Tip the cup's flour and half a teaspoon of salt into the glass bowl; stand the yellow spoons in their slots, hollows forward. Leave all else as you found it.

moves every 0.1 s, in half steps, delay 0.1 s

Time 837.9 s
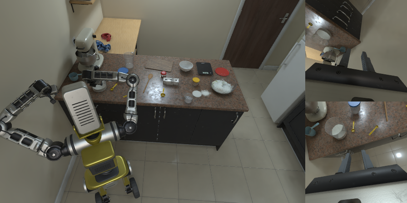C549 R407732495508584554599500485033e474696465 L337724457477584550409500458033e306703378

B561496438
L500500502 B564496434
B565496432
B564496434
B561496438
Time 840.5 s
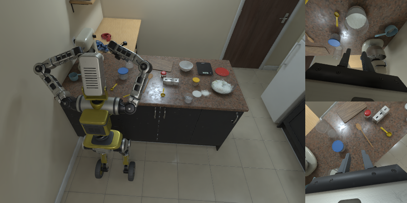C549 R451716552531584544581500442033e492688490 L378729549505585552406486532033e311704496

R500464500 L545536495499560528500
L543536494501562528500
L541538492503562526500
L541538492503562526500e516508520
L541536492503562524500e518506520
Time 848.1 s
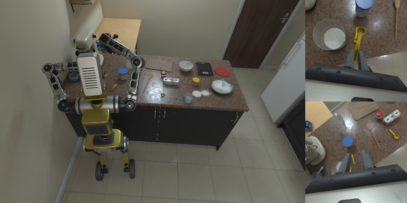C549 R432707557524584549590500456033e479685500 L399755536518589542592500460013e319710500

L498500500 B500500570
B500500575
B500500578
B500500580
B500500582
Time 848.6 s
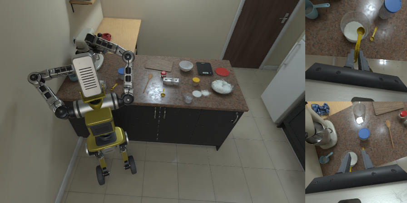C549 R399708558510584553598500481033e460685515 L374755529506589545599500485013e306710473

R498500500 B500500583
B500500582
B500500581
B500500579
B500500577
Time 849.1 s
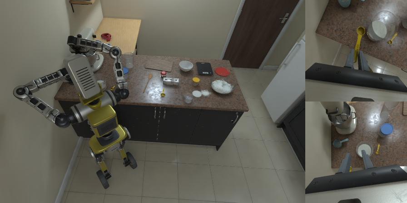C549 R363708549494584554599500512033e434685526 L348755513493589545599500516013e300710438

B500500573
B500500569
B500500563
R502500502 B500500557
B500500550
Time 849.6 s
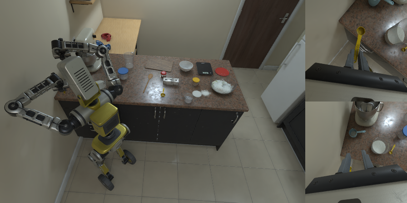C549 R336708531480584550593500538033e410685529 L330755493481589541591500542013e304710409

B500500543
B500500535
L500500502 B500500527
R502500502 B500500518
L502500502 B500500510
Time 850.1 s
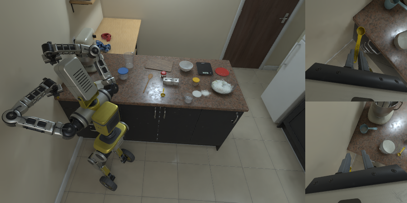C549 R323708520473584547586500551033e397685528 L323755481475589538584500554013e310710393

hold
hold
hold
R497508510493514507500
R492514519486528515505
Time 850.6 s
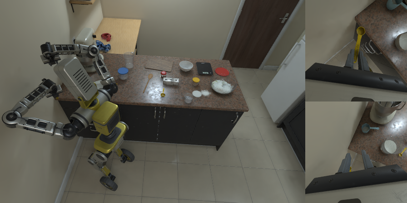C549 R321708518471584546585501552033e395685528 L322755479474589537582500557013e311710391

R491522527482540520500
R489524531479548524500
R489528533475554526500
R490530537475556526500
R492528539475558526500
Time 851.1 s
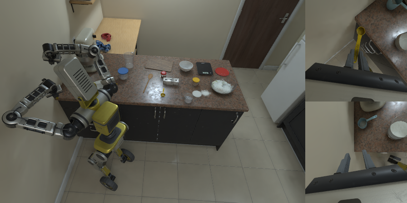C549 R319714526472587541596526510038e396688533 L322755479474589537582500557013e311710391

R494528540475558526500e508510519
R494528540475558524500e510510519
R494526540475558524500e508512519
R496528540475558524500
R498528540476560522504
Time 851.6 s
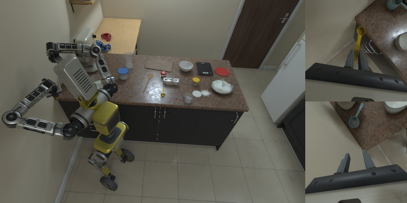C549 R317722537473589536577542452038e397691538 L322755479474589537582500557013e311710391

R500528540476560520500
R500528540476560520500
R502528540476560520500
R502528538476560520500
R504528539478562518500e510510515
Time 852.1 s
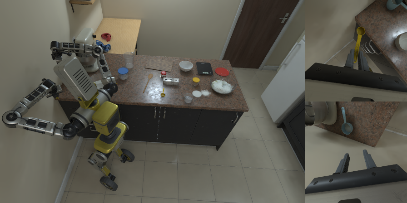C549 R317729546475592530535538415042e399696544 L322755479474589537582500557013e311710391

R502528538478562518500e509508513
R504526539476562516500e509510513
R506528539476562516504
R506528537478562514500
R506528537478562514500
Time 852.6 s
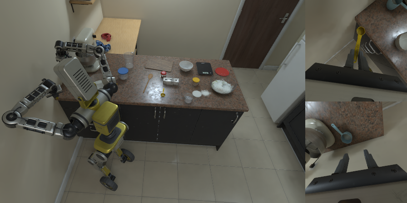C549 R318737558476594524470516406046e402699548 L322755479474589537582500557013e311710391

R508528537478562514500
R510528537479562512500
R508528535479562512500
R509528533479564510500e502524518
R509528533479564510500
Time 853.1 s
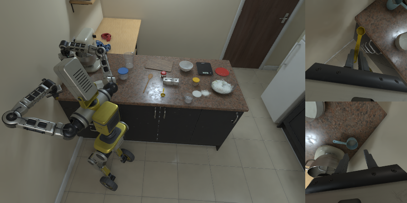C549 R320745568477596518422493437046e404703552 L322755479474589537582500557013e311710391

R509528533479564508500
R511528533479564508500
R511528531479564508500
R513528531479564506500e505526515
R511528531479564506500
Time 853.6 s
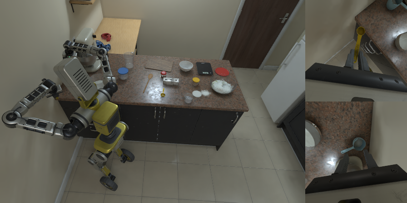C549 R323752576479597512402479495046e404709556 L322755479474589537582500557013e311710391

R511528531479564504500
R513526530479564504500
R513526530480564502500
R513526530482564502500
R511528527482564502500e499522510
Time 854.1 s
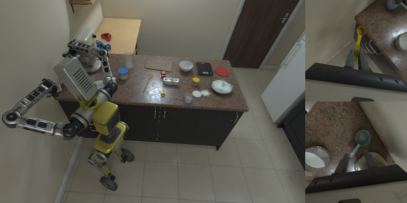C549 R326759585481598505419481555046e405714559 L322755479474589537582500557013e311710391

R511528525482564500500
R511528525482564498500
R512526523482560498500
R510522521486550499500
R508516517488540499500
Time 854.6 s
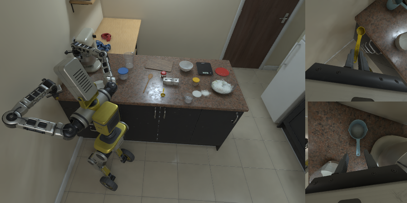C549 R329767591483598499463494593046e404719560 L322755479474589537582500557013e311710391

R505512513492528499500
R503508508496518500500
R502504504498510500500
R502502502498506500500
hold
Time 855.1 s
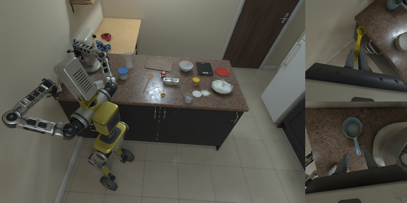C549 R330769594483598497483500598046e403720561 L322755479474589537582500557013e311710391

hold
hold
R496528500
R494556501500498500500
R492572501
R492574501500496500500
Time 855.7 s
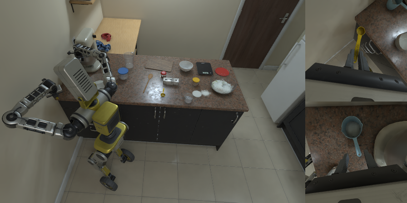C549 R330775594483598497483500598046e403723561 L322755479474589537582500557013e311710391

R492568499
R494558499
R494548499
R494540501500498500500
R492538501
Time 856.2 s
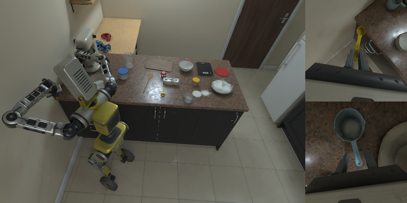C549 R328792594483599496481500598046e401730563 L322755479474589537582500557013e311710391

R494536499
R496522500
hold
hold
R500500500500500500460
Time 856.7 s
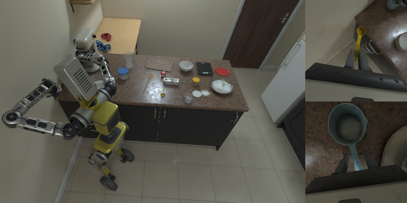C549 R327799594483598496480500598046e399733563 L322755479474589537582500557013e311710391

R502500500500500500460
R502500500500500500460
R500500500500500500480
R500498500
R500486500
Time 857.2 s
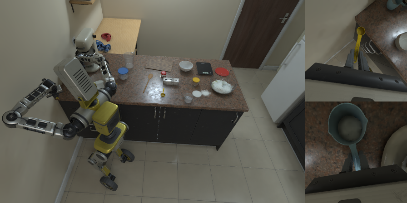C549 R327799594483599496480500598020e399733563 L322755479474589537582500557013e311710391

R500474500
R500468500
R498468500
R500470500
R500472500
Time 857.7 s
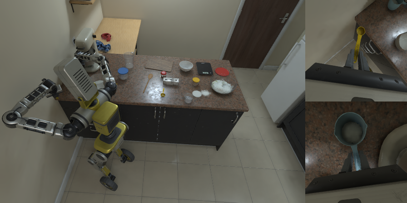C549 R327793594483598496480500598021e399731562 L322755479474589537582500557013e311710391

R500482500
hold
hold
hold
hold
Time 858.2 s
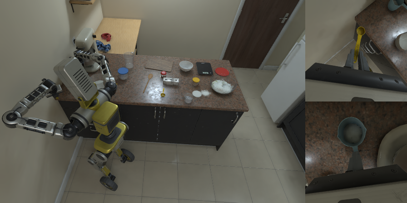C549 R327789594483598496480500598000e399729562 L322755479474589537582500557013e311710391

R500500500500500500540
R500500500500500500540
R500500500500500500537
hold
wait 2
R504508500
